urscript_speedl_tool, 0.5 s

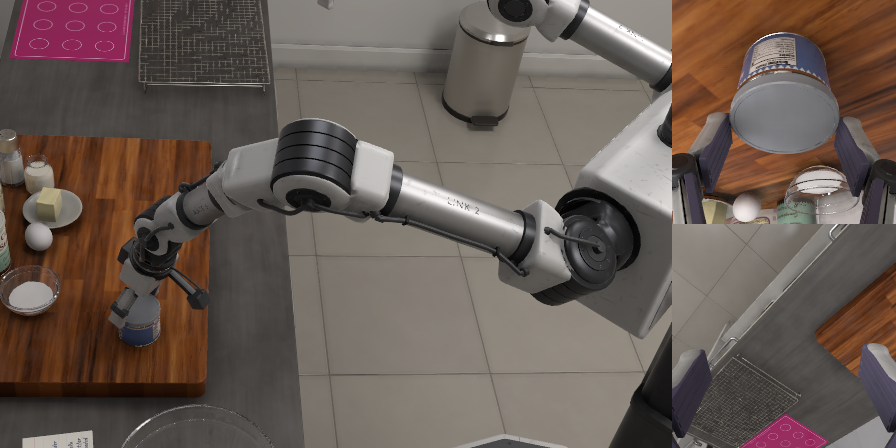R 109 873 1475, 0 100 0, -64 0 -77, 96. L -191 1214 1062, -25 96 15, -51 0 -86, 70. Camera 1317, 7 69 72, 99 -11 0

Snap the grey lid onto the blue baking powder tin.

speedl(in_tool([0.001, 0.000, 0.000, 0.00, 0.00, 0.00]), a=5) # right
rq_move(0) # right
speedl(in_tool([0.007, 0.001, 0.022, 0.00, 0.00, 0.00]), a=5) # left
rq_move(94) # left
